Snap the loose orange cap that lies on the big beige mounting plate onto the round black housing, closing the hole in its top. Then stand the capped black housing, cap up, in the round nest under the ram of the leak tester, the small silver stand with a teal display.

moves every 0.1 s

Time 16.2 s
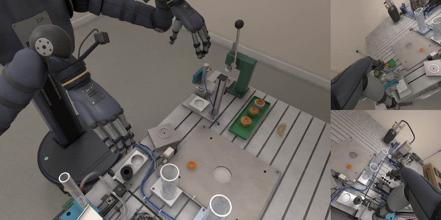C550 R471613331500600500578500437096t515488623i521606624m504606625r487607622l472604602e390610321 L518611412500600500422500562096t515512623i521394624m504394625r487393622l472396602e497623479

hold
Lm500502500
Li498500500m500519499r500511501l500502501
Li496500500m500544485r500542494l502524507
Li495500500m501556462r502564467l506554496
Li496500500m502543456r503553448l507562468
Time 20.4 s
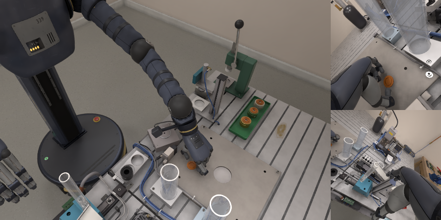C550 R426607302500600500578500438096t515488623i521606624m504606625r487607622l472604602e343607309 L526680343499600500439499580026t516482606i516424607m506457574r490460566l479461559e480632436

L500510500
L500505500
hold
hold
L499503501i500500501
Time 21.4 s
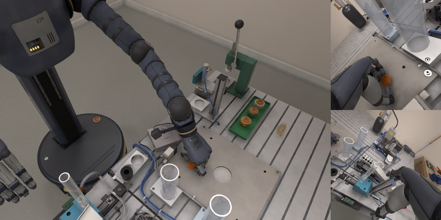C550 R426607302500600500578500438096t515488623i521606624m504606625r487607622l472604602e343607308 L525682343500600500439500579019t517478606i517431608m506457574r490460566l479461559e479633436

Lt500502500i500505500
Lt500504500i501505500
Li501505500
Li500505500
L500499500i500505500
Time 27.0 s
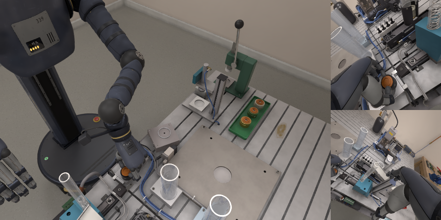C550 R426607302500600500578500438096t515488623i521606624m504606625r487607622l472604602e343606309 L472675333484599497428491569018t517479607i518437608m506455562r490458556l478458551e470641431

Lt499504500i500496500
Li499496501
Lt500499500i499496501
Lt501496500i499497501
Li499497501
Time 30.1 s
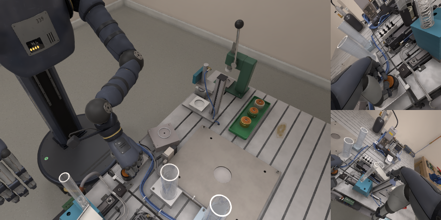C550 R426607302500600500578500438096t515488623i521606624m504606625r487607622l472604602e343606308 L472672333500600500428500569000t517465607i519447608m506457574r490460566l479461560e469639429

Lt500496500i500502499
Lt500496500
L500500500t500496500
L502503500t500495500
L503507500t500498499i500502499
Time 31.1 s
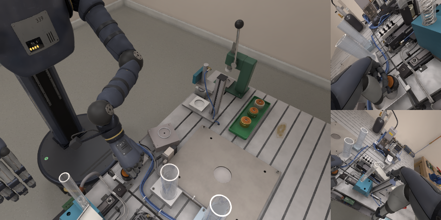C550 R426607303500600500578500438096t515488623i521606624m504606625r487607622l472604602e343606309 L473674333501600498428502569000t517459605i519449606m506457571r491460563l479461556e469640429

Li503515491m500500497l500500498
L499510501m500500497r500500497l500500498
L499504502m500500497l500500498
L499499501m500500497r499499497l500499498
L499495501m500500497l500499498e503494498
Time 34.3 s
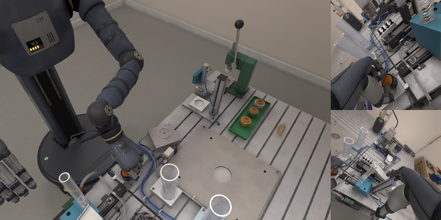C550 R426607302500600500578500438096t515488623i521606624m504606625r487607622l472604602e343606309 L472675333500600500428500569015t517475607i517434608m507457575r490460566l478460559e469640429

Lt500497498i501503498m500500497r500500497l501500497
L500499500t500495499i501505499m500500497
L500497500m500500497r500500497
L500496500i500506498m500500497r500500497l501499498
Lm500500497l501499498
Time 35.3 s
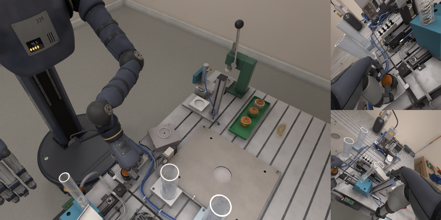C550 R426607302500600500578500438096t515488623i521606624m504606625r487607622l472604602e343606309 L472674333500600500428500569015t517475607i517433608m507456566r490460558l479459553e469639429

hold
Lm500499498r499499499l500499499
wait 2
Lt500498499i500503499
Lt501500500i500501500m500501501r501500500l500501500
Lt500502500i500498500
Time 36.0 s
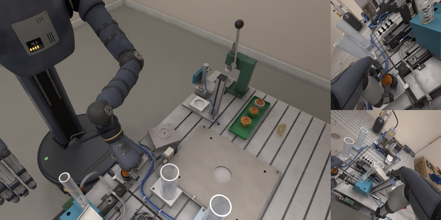C550 R426607302500600500578500438096t515488623i521606624m504606625r487607622l472604602e343606309 L472675333500600500428500569015t517475607i517433608m507456563r490459557l478458551e469640429

Lt500504501i500497500
Lt499505500i499495500
Lt499505500i499493500m500500505r500501504l500500503
Lt499503499m500500506l501501503
Lm500500506r499499505l501502504
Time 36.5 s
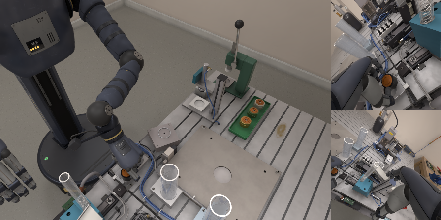C550 R426607302500600500578500438096t515488623i521606624m504606625r487607622l472604602e343606309 L472675333500600500428500569024t516481607i516426608m507457568r491460560l478459554e469640429

Lm500500505r499500505l501501504
Lm500500504l500501504
L500496500r500501503l500500504
L500489500r500500502l500500502
L500483501498498501500
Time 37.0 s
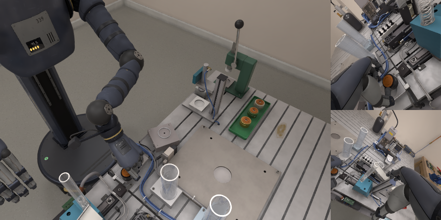C550 R426607302500600500578500438096t515488623i521606624m504606625r487607622l472604602e343606309 L472673333500600500428500569025t516481607i516425608m507457574r490460565l478461559e469639429

L501482503495494504500r500500501
L502485506492490506500m500500501
L502490506491489507500
L501493506491489507500
L500494505491489507500
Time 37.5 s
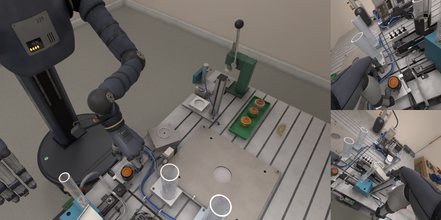C550 R426607302500600500578500438096t515488623i521606624m504606625r487607622l472604602e343606309 L473666335491599485417501556025t516481607i516425608m507457574r490460566l478461559e470642433

L501495504492491506500
L501497503495494504500
L501498502497497502500
hold
hold
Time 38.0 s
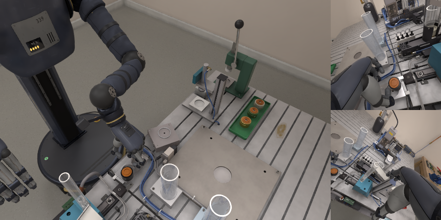C550 R426607302500600500578500438096t515488623i521606624m504606625r487607622l472604602e343606309 L473664336487596476412500548025t516481607i516425608m507457574r490460566l478461559e470645435

hold
Lt500500501i500499502
Lt501504508i499493510
Lt502514516i498482516
Lt498525515i499476513
Lt497526508i500481506
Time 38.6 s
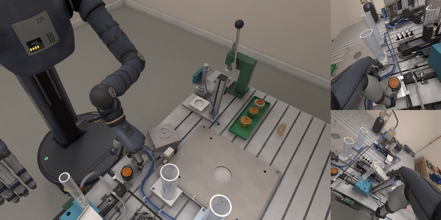C550 R426607302500600500578500438096t515488623i521606624m504606625r487607622l472604602e343606309 L473664336487596476412500548054t516499623i514403624m507457574r490460566l478461559e470645435

Lt500518502i501491501
Lt500508499i501494499
hold
Lt499500500
hold
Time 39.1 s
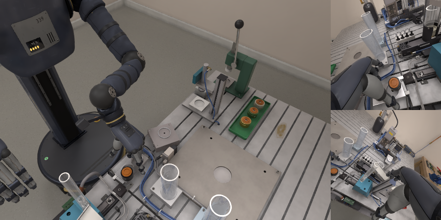C550 R426607302500600500578500438096t515488623i521606624m504606625r487607622l472604602e343606309 L473664336487596476412500548071t515512623i515394624m507457574r490460566l478461559e470645435

Lt500493502i500508502
L500500501499499501500t500486501i500518502
L500501501497497501500t500489501
L500501502494496502500t500489500i500512500
L500501503491494503500t500490500i500504500e500509511
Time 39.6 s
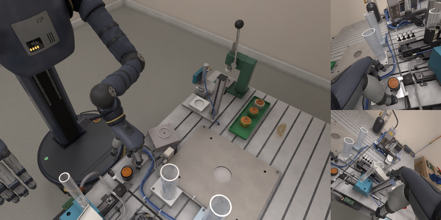C550 R426607302500600500578500438096t515488623i521606624m504606625r487607622l472604602e343606309 L473664336486594469410501544047t515497625i515413625m507457574r490460566l478461559e469647437

L501502504489492504500t500495500i500505500
L501502504488491504500t500497500
L501503505487491504500t500497500
L501502504487491504500t500494500i500506500m500500499
L500503504487491505500t499500500i499500500m499500500
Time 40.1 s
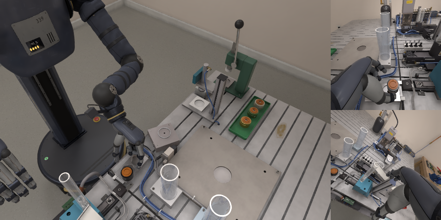C550 R426607302500600500578500438096t515488623i521606624m504606625r487607622l472604602e343606309 L473665337486583446404502528036t516489625i515419626m507457574r490460566l478461559e467655445

L500503504487491505500t500496500i500505500
L500503504489492504500t500501500i500497500
L500502503490493503500
L500501502493495502500
L500501501496497501500
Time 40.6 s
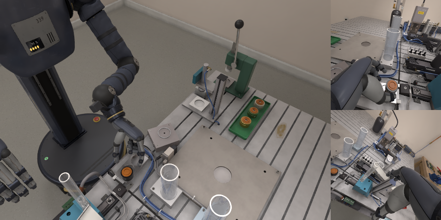C550 R426607302500600500578500438096t515488623i521606624m504606625r487607622l472604602e343606309 L473666338489572431401500516038t515490625i515417626m506457574r490460566l478461559e461661450

L500500500498498501500
L500500500
hold
hold
L499506497
L499512494e499500499
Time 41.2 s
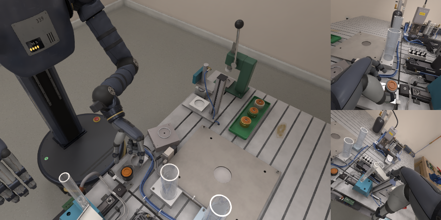C550 R426607302500600500578500438096t515488623i521606624m504606625r487607622l472604602e343606309 L473666338490571430401500515038t515490625i515417626m506457574r490460566l478461559e460662450

L498517491e498501498
L498518491
L498515493
L499510496
L500506499
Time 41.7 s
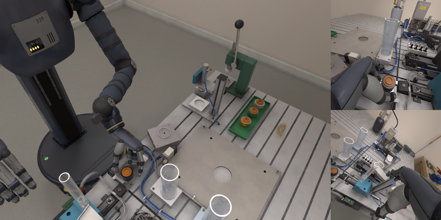C550 R426607302500600500578500438096t515488623i521606624m504606625r487607622l472604602e343606308 L472674334490571430401500515038t515490625i515417626m506457574r490460566l478461559e458663449

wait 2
L500500500
Lt500496500i500504500
Li500505500
Lt500496500
Lt500497500i500505500
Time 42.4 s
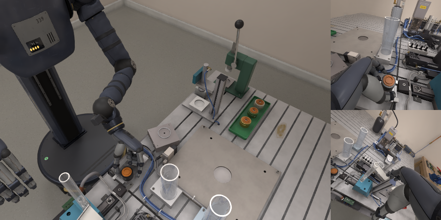C550 R426607302500600500578500438096t515488623i521606624m504606625r487607622l472604602e343606308 L472675334490571430401500515032t515486625i515421626m506457574r490460566l478461559e458663449

Lt500497500i500505500
Lt500497500i500505500
Lt500496500i500505500
Lt500495500i500505500
Lt499495500i499506500
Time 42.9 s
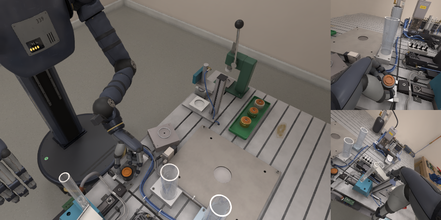C550 R426607302500600500578500438096t515488623i521606624m504606625r487607622l472604602e343606308 L472675334490571430401500515024t515482625i516428626m506457574r490460566l478461559e458663449

Lt499495500i499506500
Lt500495499i500505499
Lt501487497i502513497m501500498r500500498l500500498
Lt502480495i503520494m501500497r500500497l501500497
Lt502478494i503522493
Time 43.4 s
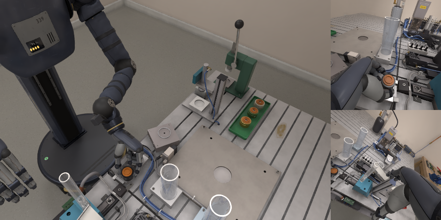C550 R426607302500600500578500438096t515488623i521606624m504606625r487607622l472604602e343606308 L472675334490571430401500515020t515479624i515430625m507457572r490460564l479461557e458663449

L500499500t502477494i503523493m500500497r500500497l501499497
L500496500m500500497r500500497
L500492500m500500497l500500498
L500487500m500500497r500500497l500500498
L500483500
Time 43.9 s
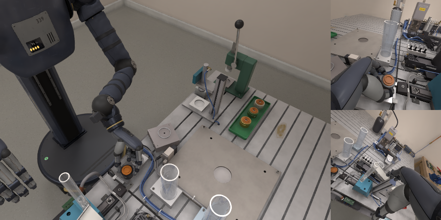C550 R426607302500600500578500438096t515488623i521606624m504606625r487607622l472604602e343606308 L472671334490571430401500515020t515479624i516431625m507457568r490460560l479460554e458663448

L500485500m500500497r500499497l500499498
L500490500
L500495500m500500497r500499498l500499498
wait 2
Lm500499499r500499499l500499499
L500500502
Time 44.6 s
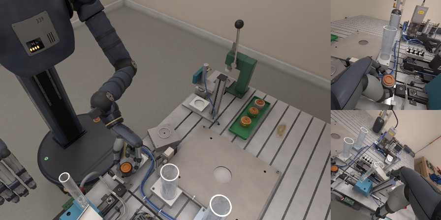C550 R426607302500600500578500438096t515488623i521606624m504606625r487607622l472604602e343606308 L472667334490571430401500515020t515479624i516431625m507456564r490459557l478459551e459661447

L502498507500498500500
L506495515500495500500m500499499r499498499e503502509
L510491526500491500500e504504513
L514489535499487500500e502506517
L518488542500484500500e501507520
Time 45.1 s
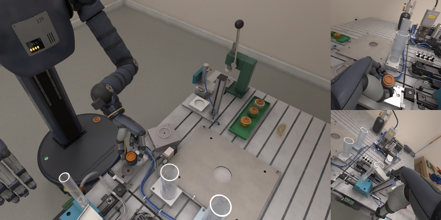C550 R426607302500600500578500438096t515488623i521606624m504606625r487607622l472604602e343607308 L477664344498571429400500502021t515479624i516431625m507455562r490457555l478458551e460663452

L521489546500483500500e501506521
L522494547500482500500e500507522
L524499546500482500500e499507522
L525501546501482500500e499506522
L526502546501481500500e500504522
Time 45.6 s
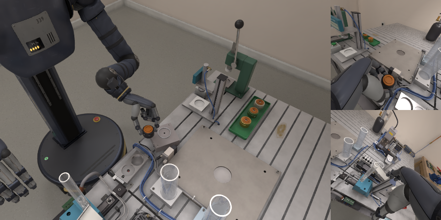C550 R426607302500600500578500438096t515488623i521606624m504606625r487607622l472604602e343607308 L489661369521571432404500471021t515479624i516431625m507455562r490457555l478458551e460667464

L526503545500481500500e500503522
L526503545500481500500e499503521
L526503546500481500500e500503520
L526503545500482500500e500502520
L527504545501483500500e500500520
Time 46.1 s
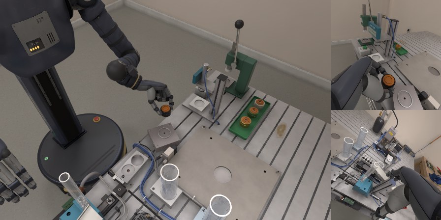C550 R426607302500600500578500438096t515488623i521606624m504606625r487607622l472604602e343607308 L504663393542570443419499441021t515479624i516431625m507455562r490457555l478458551e460668476

L528504544501484500500e501499521
L530507543500486500500e502498525
L532509541500489500500e503496528
L530510537501492500500e502495527
L526509531500495500500e501495524
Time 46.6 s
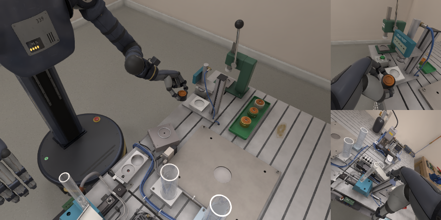C550 R426607302500600500578500438096t515488623i521606624m504606625r487607622l472604602e343606309 L520667416553571454435500424021t515479624i516431625m507455562r490457555l478458551e460667490

L519506522500497499500e501496517
L513504514500498499500e501498510
L506502507500498500500e501499504
hold
hold
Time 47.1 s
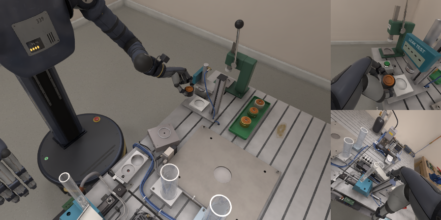C550 R426607302500600500578500438096t515488623i521606624m504606625r487607622l472604602e343606308 L526669423555571456438500422021t515479624i516431625m507455562r490457555l478458551e461666495

hold
L506501495
L513503490
L519504484
L522504482
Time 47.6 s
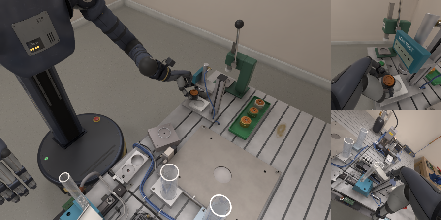C550 R426607302500600500578500438096t515488623i521606624m504606625r487607622l472604602e343607308 L532670418555571456438500422021t515479624i516431625m507455562r490457555l478458551e462666491

L519506484
L513508489
L507509495e503498497
L502508499
L500507501
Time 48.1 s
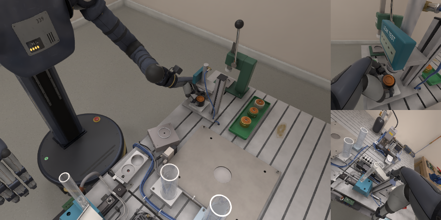C550 R426607302500600500578500438096t515488623i521606624m504606625r487607622l472604602e343606308 L537675414555571456438500422021t515479624i516431625m507455562r490457555l478458551e465665486

L499506500
L500503500
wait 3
L500500500t501488498i501511498
Lt499500500i500501500
Lt500502500i500499500
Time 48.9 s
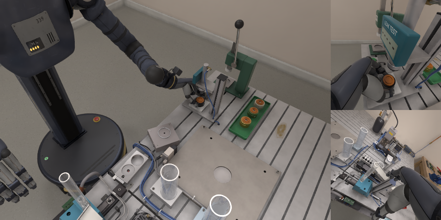C550 R426607302500600500578500438096t515488623i521606624m504606625r487607622l472604602e343606308 L537676414555571456438500422023t515480625i515429626m507455562r490457555l478458551e464665486

Lt500503500i500498500
Lt500503500i500497500
Lt500507500i500491500m500501503r500501502l500501501
Li500491500m500501506r501504504l501503503
L500500500m500500507r500501505l500502504
Lt500501500m500500506r500501503l501502506
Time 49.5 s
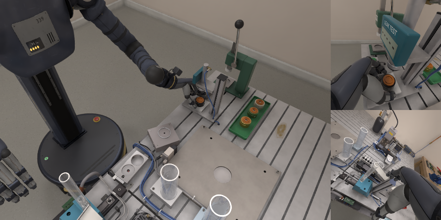C550 R426607302500600500578500438096t515488623i521606624m504606625r487607622l472604602e343606309 L537676414555571456438500422035t515488625i515420626m507456568r490460559l478460553e464665486

Lm500500505r500500506
L498497502m500501504l501500504
L494492505m500501503r500501505
L489487510r500500502l500500502
L483482514
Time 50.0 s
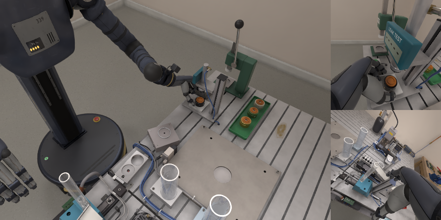C550 R426607302500600500578500438096t515488623i521606624m504606625r487607622l472604602e343606308 L535673416555571456438500422034t515488625i515419626m507457574r490460566l479461559e463665488

L478480517
L475481520e497499519
L478484519
L484489514
L491494508
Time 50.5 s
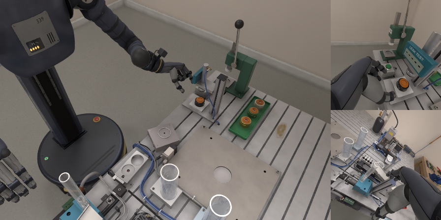C550 R426607302500600500578500438096t515488623i521606624m504606625r487607622l472604602e343607308 L523664425555570456438500422034t515488625i515419626m507457574r490460566l478461560e461665496

hold
L499500500
hold
hold
hold
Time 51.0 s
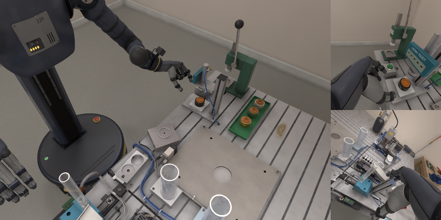C550 R426607302500600500578500438096t515488623i521606624m504606625r487607622l472604602e343607308 L522663426555571456438500422034t515488625i515419626m507457574r490460566l478461560e461665497

hold
hold
hold
hold
hold
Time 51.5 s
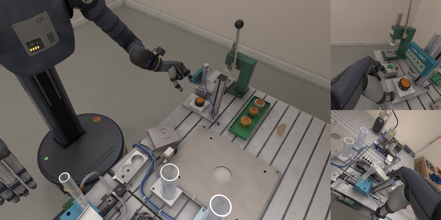C550 R426607302500600500578500438096t515488623i521606624m504606625r487607622l472604602e343607308 L522663426555571456438500422034t515488625i515419626m507457574r490460566l478461560e461665497

done
